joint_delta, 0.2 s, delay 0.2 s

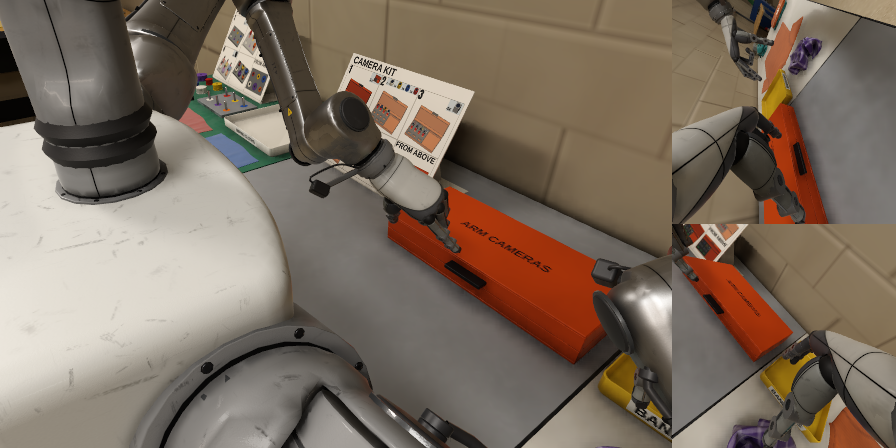R joints 33 48 -21 144 51 -101 44, 514 -202 166, 0 0 -100, 92 40 0, 104, tips 9 -10 133, 26 111 135, 7 113 136, -11 43 71. L joints 116 67 -142 144 -5 -36 75, 488 133 148, 45 15 -88, -32 95 0, 72, tips 9 10 133, 16 -110 135, 7 -47 80, -11 -43 71. Torso joints 622. Base. Camera 29 -309 585, 45 69 -56, 84 -55 0

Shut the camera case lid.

done
